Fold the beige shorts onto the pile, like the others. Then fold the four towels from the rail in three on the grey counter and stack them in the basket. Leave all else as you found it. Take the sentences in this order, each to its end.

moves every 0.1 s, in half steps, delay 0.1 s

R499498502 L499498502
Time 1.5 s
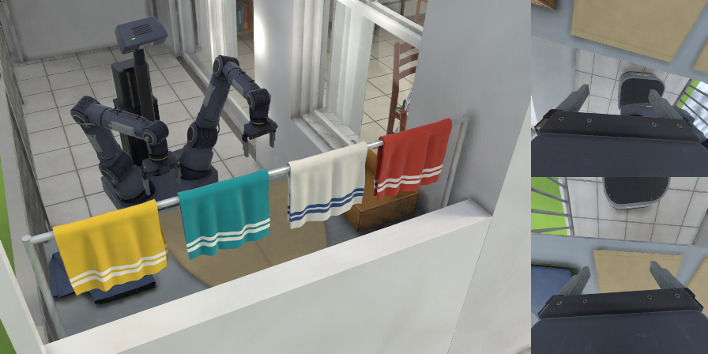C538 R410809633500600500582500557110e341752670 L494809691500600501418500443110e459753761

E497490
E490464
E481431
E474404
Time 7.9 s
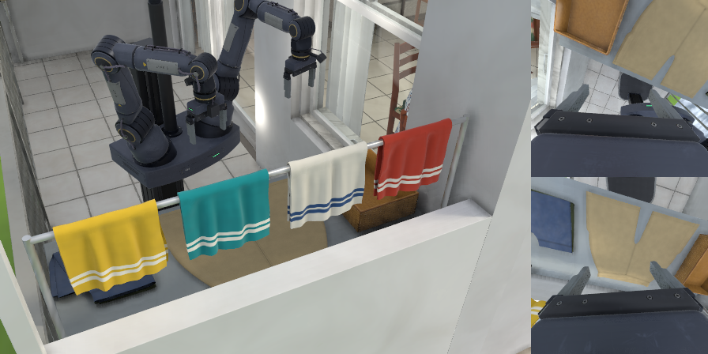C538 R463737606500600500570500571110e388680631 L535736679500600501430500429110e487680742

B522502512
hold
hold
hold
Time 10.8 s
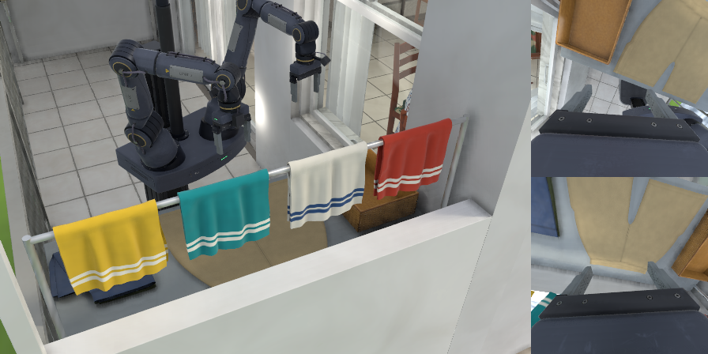C538 R480746602507599489575502566101e400680626 L536742679505600493424499434099e486680746

R553546491484512489500 L479534505490512493500
R554546489484512489496 L479536505490512493495
R556550486485512487500 L481540503490512493500
R559552485485512487496 L479544505490512493495
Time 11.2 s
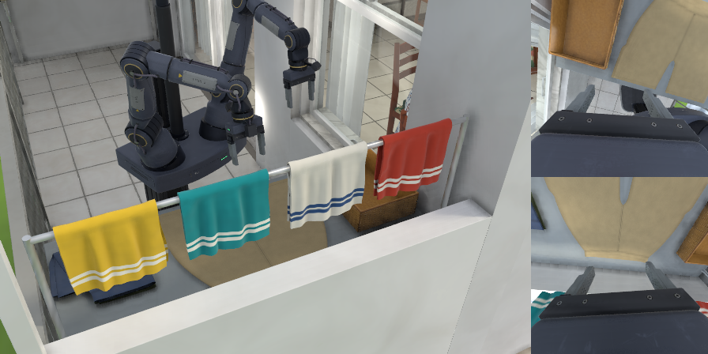C538 R493757599514596477581502558093e409682625 L532751680509598485419499442089e481680752

R560552483485510490500 L481548503490512493500
R559552482485510490496 L482550505490510493494
R557554481486510488500 L485552504490508493500
R556556483488510489495 L485554504492510494495
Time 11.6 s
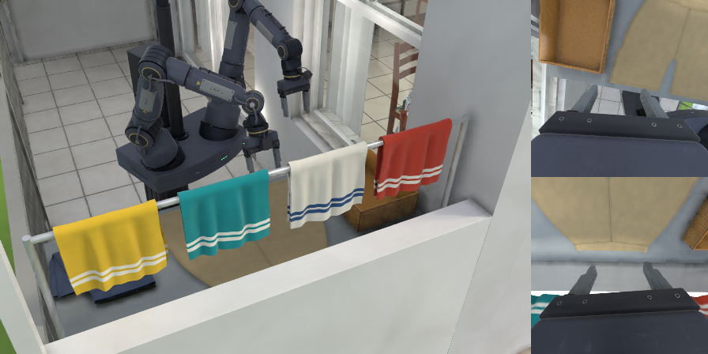C538 R506769595519592465586502551085e423686626 L529762680513596477414499448078e478680755

R558558480489508492500 L488556504493510495500
R558556480490506493496 L489558505493506495494
R556556478492506494500 L489562505493504495500
R555556477495506494495 L491562503495506497495
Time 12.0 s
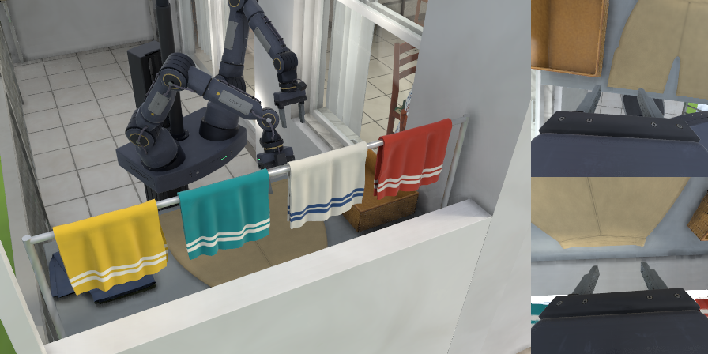C538 R517780592521589459588501547076e434691626 L527774681514595472412499453067e478680754

R552558478496504495500 L492560501
R550558477495502497497 L494562501500502497496
R550554477 L497562500
R548554477 L496564502
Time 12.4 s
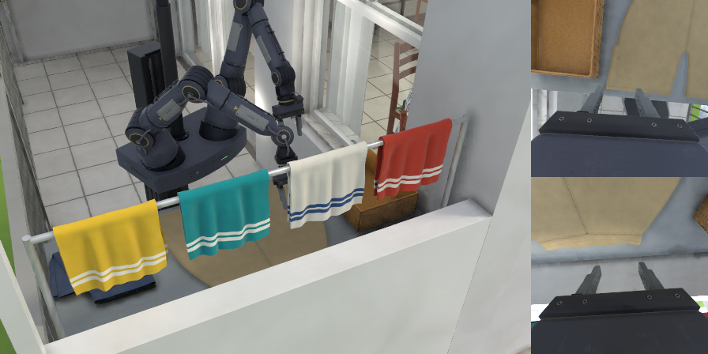C538 R531794586522587455590500544068e451704626 L526789681515594470410500455058e486680747

R545554478 L499566502
R543552476501500498496 L500566503500500500496
R540550477 L500566503
R537548475498500499500 L502566504
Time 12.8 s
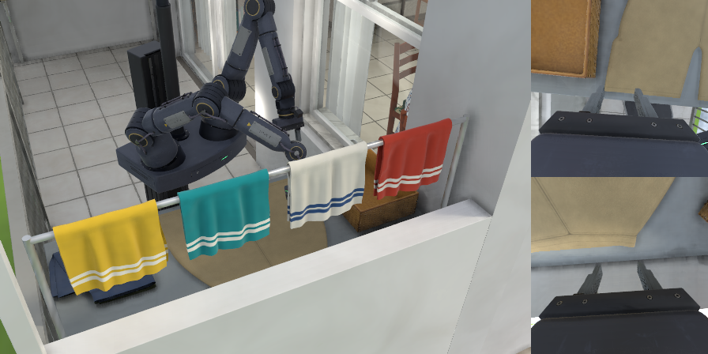C538 R540805582522587456590500544064e458715624 L526803681515594470410500455054e494681739

R533542477 L503562502
R532542478500500500496 L502562504498500499496
R529538479 L505558503
R525534481 L504550505
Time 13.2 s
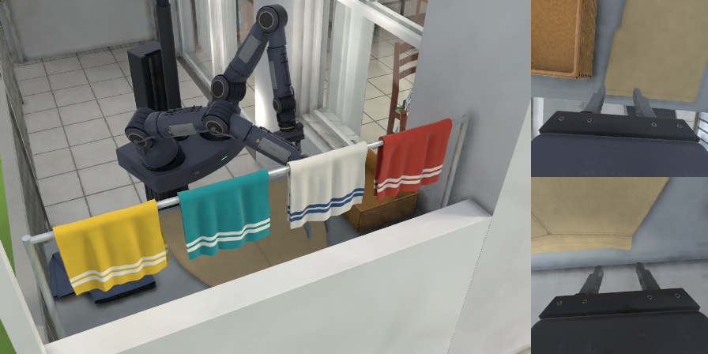C538 R548815577521587455590501544060e465729622 L527817682515594469410500456050e505686725

R514518490 L500528503
R501504498
hold
hold
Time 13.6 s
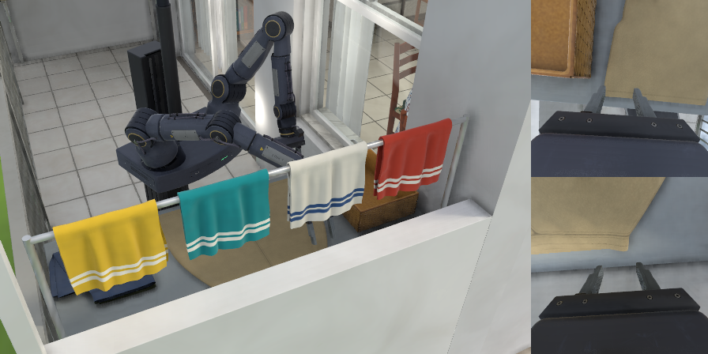C538 R550818575522587455590500544060e468737621 L528822682515594469410500455050e511691718

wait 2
R496498499
L496496499
R496496499
hold
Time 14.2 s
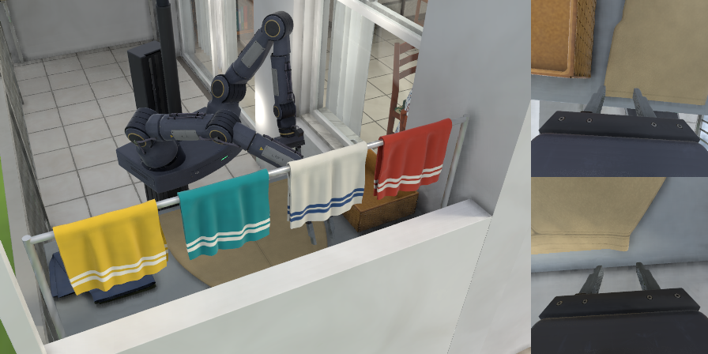C538 R550818575522587455590500544060e468737621 L528822682515594469410500455050e510690718

hold
hold
R497510500 L500508500
R498522499 L502518501
R498530496 L503524502
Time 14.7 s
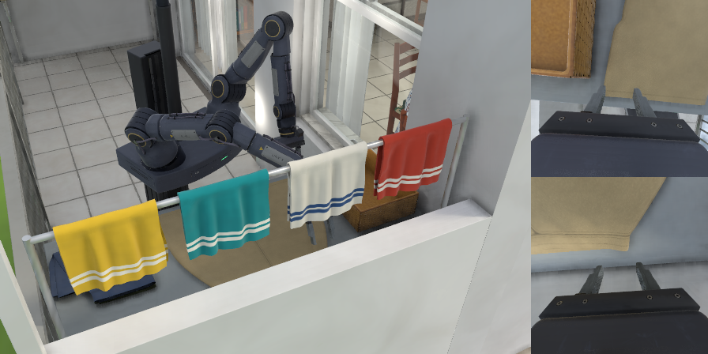C538 R550820575522587455590500544060e468739621 L528823682515594469410500456050e512692716

R498532499 L504528501
R498534499500498497500 L503530500
R498536499 L502530501503500500500
R498534499 L503528502
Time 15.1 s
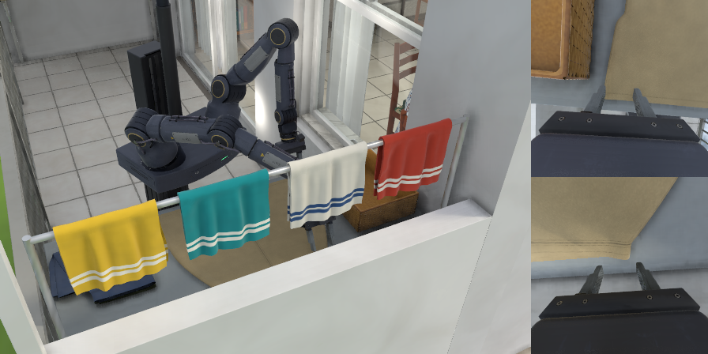C538 R551827574523586455589500545060e469743621 L529830682515594469410500455050e517697710

R498534499 L503526502
R500530497 L503524502
R498524499 L500520500
R498512499 L499512502
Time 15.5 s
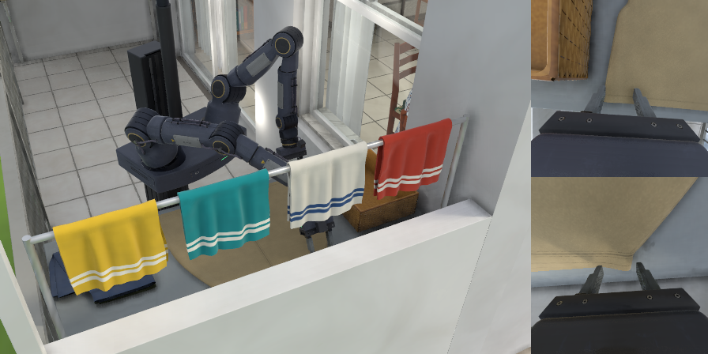C538 R551835574523586455589500545060e470749621 L530836683515594470410500456050e521702705

R497502500
hold
hold
R497498500
hold
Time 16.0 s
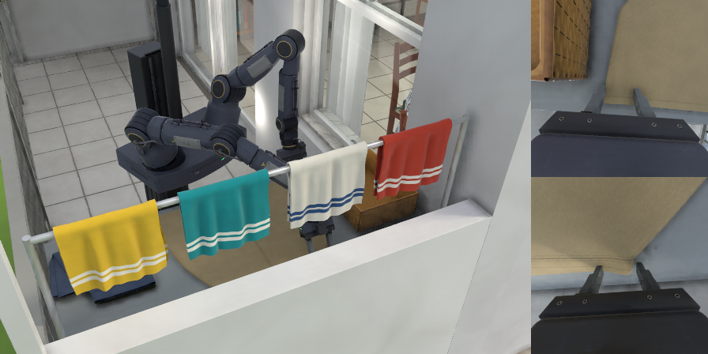C538 R551836574523586455589499545060e470750621 L530837683515594470410500456050e521703705

R497500500
R497502500 L497502500
R497504500 L497504500
R498506499 L497504500
R498506499 L497502500
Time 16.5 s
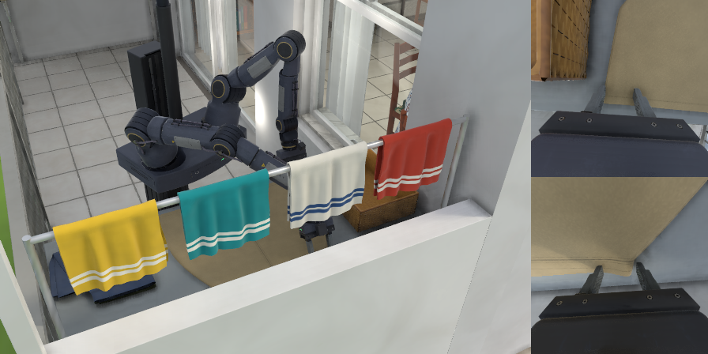C538 R551837574523586455589499545060e470751621 L530837683515594470410500456050e522704704

R497506500 L497502500
R497504500 L497504500
R497506500
L500502500
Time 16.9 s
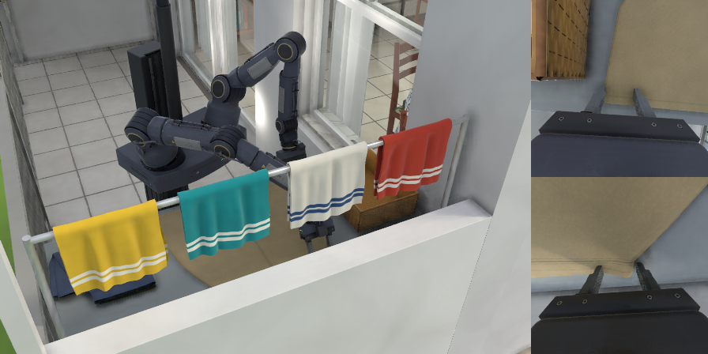C538 R551838573523586455589500545060e470752621 L530838683515594470410500456050e522705704

L499504502
hold
hold
R497506500500500500491 L497504500500500500493
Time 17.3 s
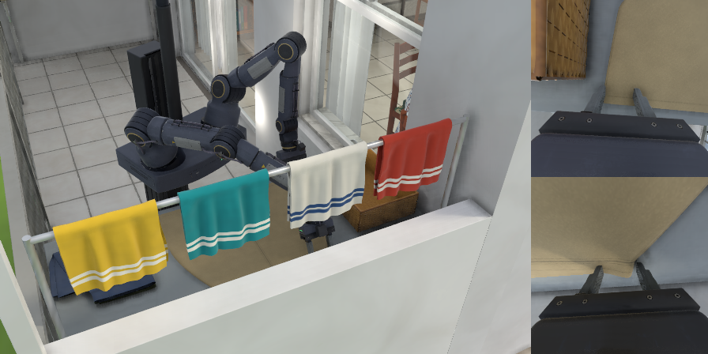C538 R551838573523586455589500545060e471752621 L530838683515594470410500456050e523705704

L497502500
R497504500 L499502502501500498493
hold
hold
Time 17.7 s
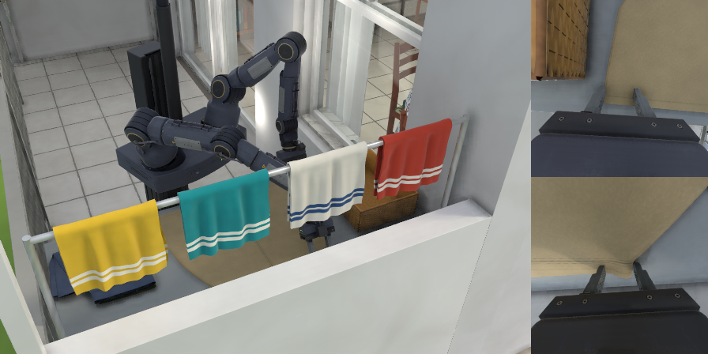C538 R551838573522586454589501545051e471752621 L530838683515594469410500456047e523705704

hold
R497504500501500498490 L499502502500500500492
R497504500501500498490
hold
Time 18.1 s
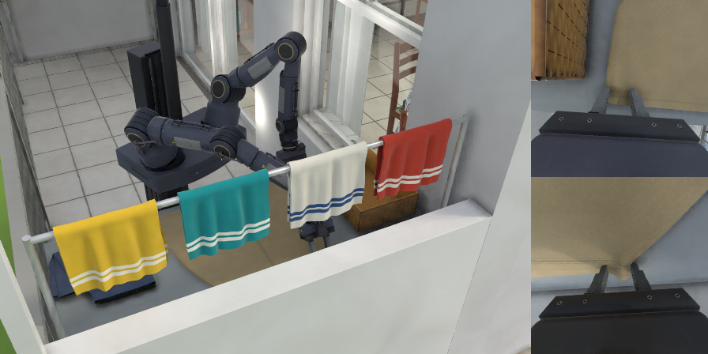C538 R551838573522586454589500545042e471752621 L530838683515594469410500456036e523705705

R499506502
R499506502501500498492 L499504502501500498493
R499504502
L499502502
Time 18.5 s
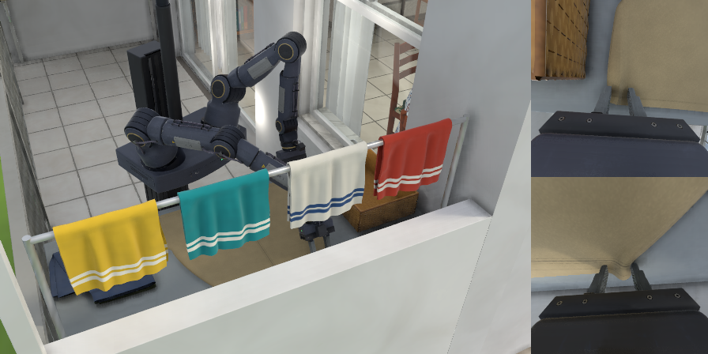C538 R551838573523586454590500545042e471752621 L530838683515594469410500456029e523705704

hold
hold
L499504502
R499504502503500500490 L499504502502500501492
R499504502503500500490
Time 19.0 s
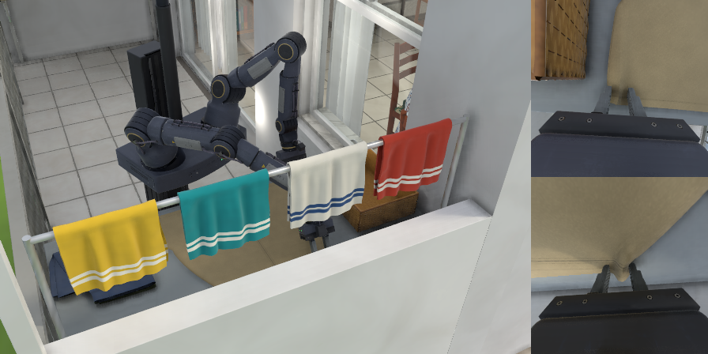C538 R551838573523586454590500545028e471752621 L530838683515594469410500456029e523705704

L499502502
L499502502501500498500
R497506500500500500492 L499502502501500498493
L499504502
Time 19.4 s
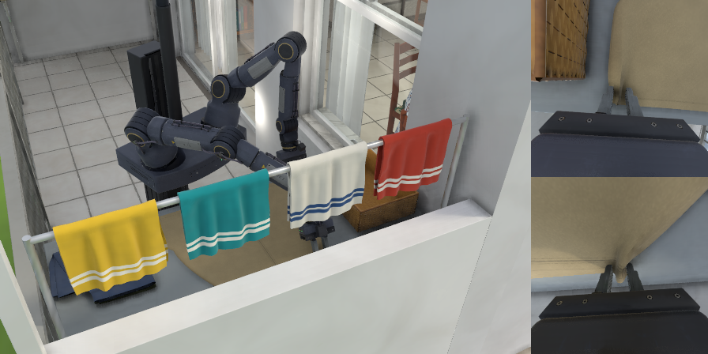C538 R551838573522586455590500544019e471752621 L530838683515594470410500456016e522705704

R498504503
hold
R499506502501500498491 L499502502500500500494
hold
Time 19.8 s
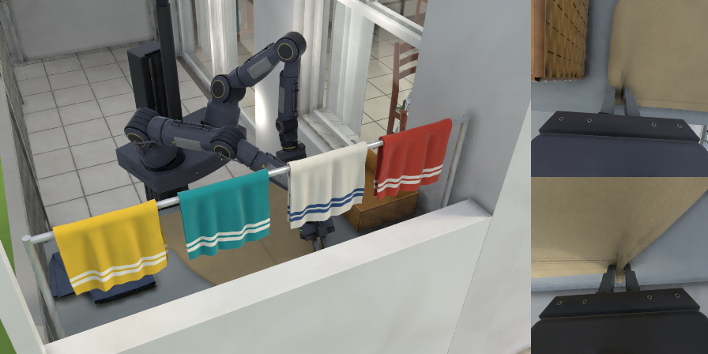C538 R551838573523586455590500544009e471752621 L530838683515594469410500456009e523705704

L499502502500500500497
L499504502
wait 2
L497502500
L497502500501500498490
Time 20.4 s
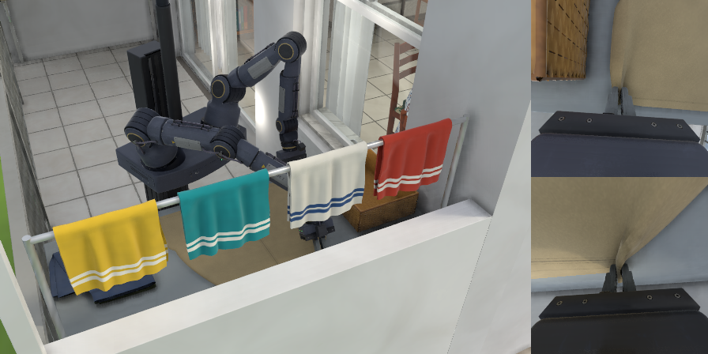C538 R551838573523586455590500544009e471752621 L530838683515594469410500456005e523705705

hold
R496504502 L499504502
hold
hold
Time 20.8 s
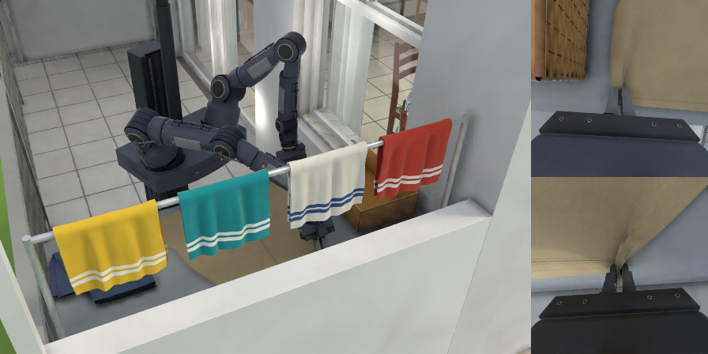C538 R551838573523586455590500544008e471752621 L530838683515594469410500456004e522705704

R499506502 L499502502
hold
hold
L499504502
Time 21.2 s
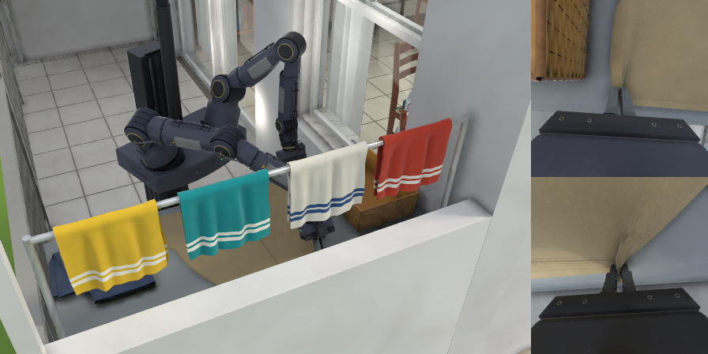C538 R551838573523586455590500544008e471752621 L530838683515594469410500456004e522705704

hold
R497504500
hold
hold
L499502502
hold
hold
L499504502
hold
hold
R497506500
L499502502
hold
L497504500
R497504500
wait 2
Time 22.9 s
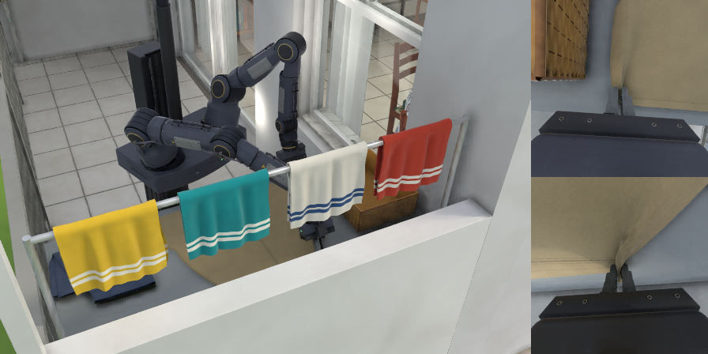C538 R551838573523586455590500544008e471752621 L530838683515594469410500456004e522705704

hold
L499502502
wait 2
L499504502
hold
R497506500
hold
L499502502502498501500
hold
L497504500
R497504500
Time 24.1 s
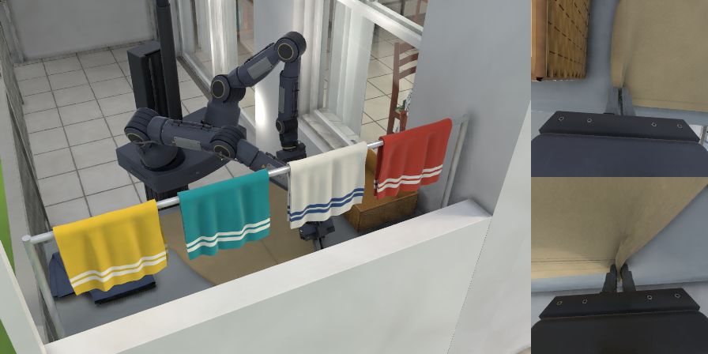C538 R551838573523586455590500544008e470752621 L530838683515594470410500455004e522705704

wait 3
L499502502
R497506500
hold
L497504500
hold
R497504500
L499502502
R497506500
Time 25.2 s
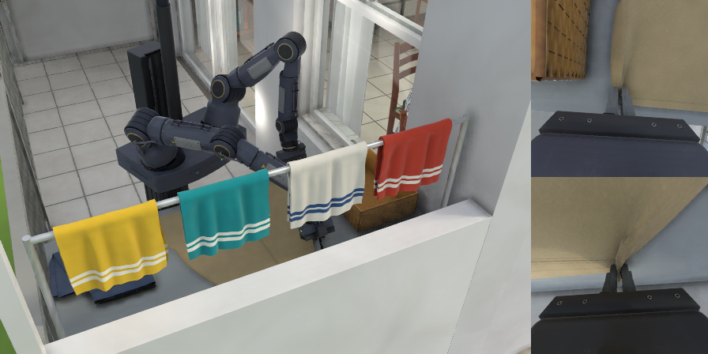C538 R551838573523586455590500544008e471752621 L530838683515594470410500456004e522705704

hold
L497504500
hold
hold
R496500502 L494492498
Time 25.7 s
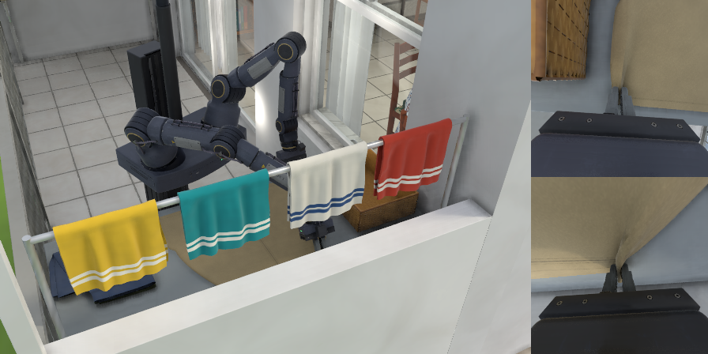C538 R551838573523586455590500544008e471752621 L530838683515594470410500455004e522705704

R496494502 L490482498
R494488501 L488474496
R493482500502500501500 L486468495
R493480500 L483466493498502499500
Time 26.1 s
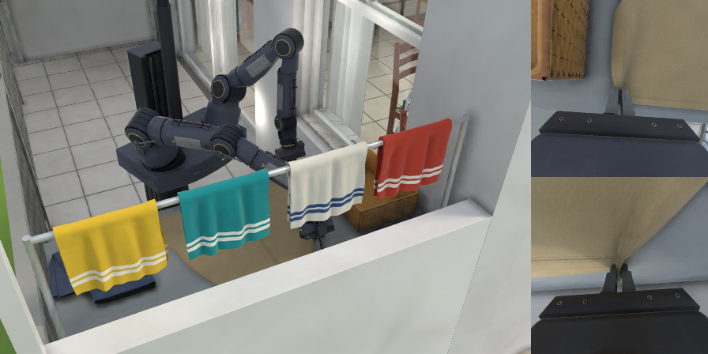C538 R551836573523587455590500544008e470750621 L528834682515594470410500455004e520702705

R491482499 L481466492
R491482499 L480466491500500500500
R492482497 L480466491
R492482497 L475464490502500501500
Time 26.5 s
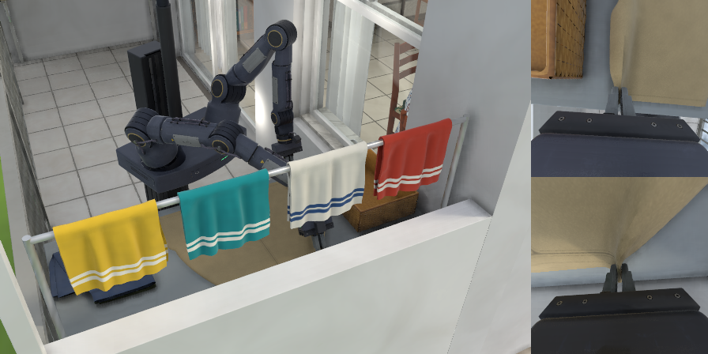C538 R549832573522587456590500544008e469746620 L525827680515594470410500456004e513695708

R491484496 L474464489
R489484495500500497500 L473464486503500502500
R488484496 L471464485
R488484496501500498500 L469462485504500501500
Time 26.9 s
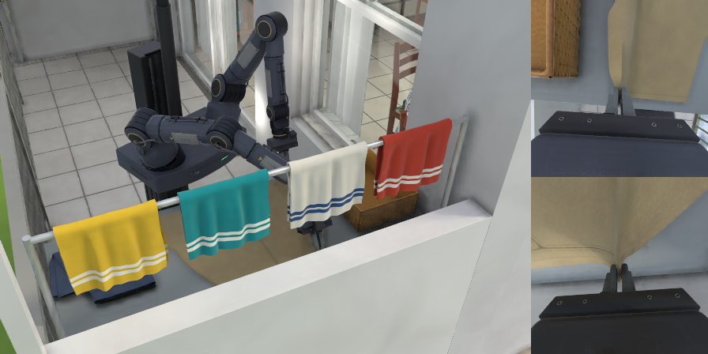C538 R548829572523587456590499544007e468741619 L519819677514595471410500456004e502687711

R489484495502500497500 L467464484506500502500
R487484494502500497500 L468466483505500503500
R486484495502500497500 L468468483503500502500
R488484496 L465470483503500502500
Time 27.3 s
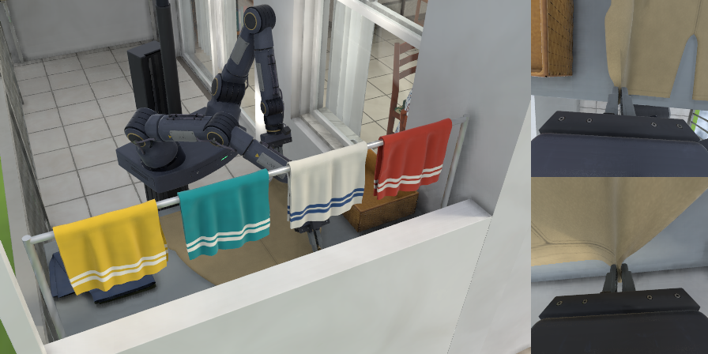C538 R546826571524587457590497544007e466737618 L513812674512596474410500456004e495683713

R488484496501500496500 L464472485506500502500
R488486496 L465474483506500502500
R487486494502500497500 L465476483503500502500
R487486494502500497500 L464478485503500502500
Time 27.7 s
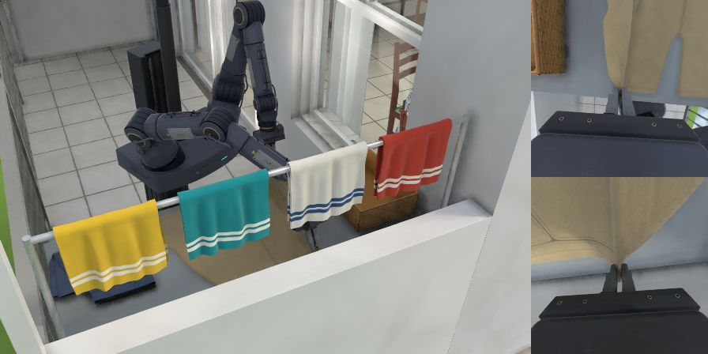C538 R543823570527587458589494544007e463732616 L505806670511597478410500456004e484679715

R486486495501500496500 L464480485503502502500
R488488496501500496500 L464480485503500502500
R488488496502500497500 L464482485503500502500
R488488496502500497500 L464484485503500502500
